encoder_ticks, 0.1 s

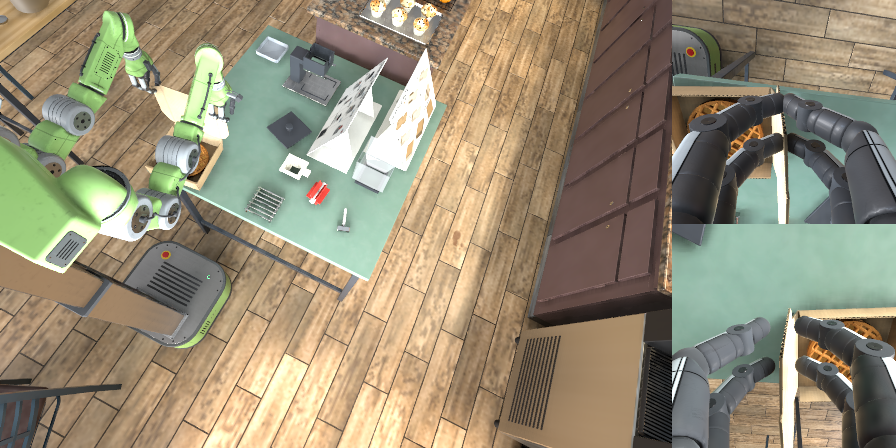R joints -12 28 58 27 121 147 -53, 620 -79 984, 1 1 -100, -99 -11 -1, 18, tips 18 -18 146, 18 16 147, -18 17 146, -18 -16 147. L joints 2 13 78 23 118 150 -57, 584 215 986, 1 0 -100, 99 11 1, 0, tips 18 4 145, 18 -5 145, -18 -5 145, -18 7 146. Torso joints 688. Base. Camera -22 -723 2064, 38 7 -92, 43 -89 11
1908,2372,2703,2357,3425,3719,1444,18,18,-18,146,18,16,147,-18,17,146,-18,-16,147,2069,2195,2933,2314,3393,3752,1397,0,18,4,145,18,-5,145,-18,-5,145,-18,7,146,688,0,0,2048

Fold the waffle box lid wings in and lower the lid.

1908,2372,2703,2357,3425,3719,1444,10,18,-13,146,18,11,147,-18,12,146,-18,-11,147,2069,2194,2934,2314,3393,3752,1397,0,18,-19,131,18,28,122,-18,28,122,-18,-28,122,688,0,0,2048
